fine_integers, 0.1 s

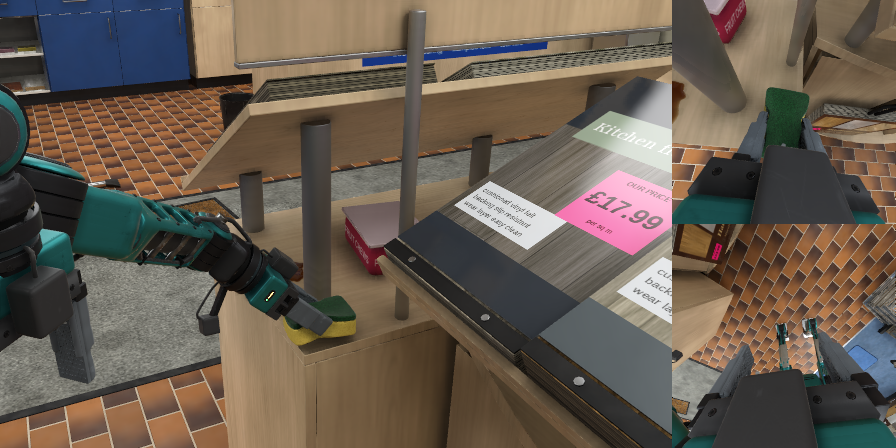R 431 52 237, 0 0 -100, 0 -100 0, 94. L 470 520 41, 54 48 -70, 66 -75 0, 46. Camera 762 -224 554, -30 86 -42, 94 33 0
43133,5169,23735,31410,0,-9,9400,46987,52039,4053,-24880,-9463,-10545,4587

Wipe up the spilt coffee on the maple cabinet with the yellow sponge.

43126,5163,23743,31416,-1,2,9400,43576,50103,4463,-25487,-8725,-10673,4448
